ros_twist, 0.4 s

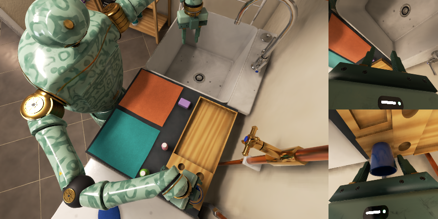R 725 -259 66, 49 -3 -87, 3 100 -2, 77. L 455 298 188, 10 -15 -98, 82 57 0, 45. Base. Camera 603 -226 745, -18 30 -94, 90 44 -3

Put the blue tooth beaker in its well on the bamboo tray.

right_twist: {linear: {x: -0.150, y: -0.006, z: 0.113}, angular: {x: 0.00, y: 0.00, z: -0.01}}
right_gripper: {position: 0.044}
left_twist: {linear: {x: 0.000, y: 0.000, z: 0.000}, angular: {x: 0.00, y: 0.00, z: 0.00}}
left_gripper: {position: 0.045}
cmd_vel: {linear: {x: 0.000, y: 0.000}, angular: {z: 0.000}}
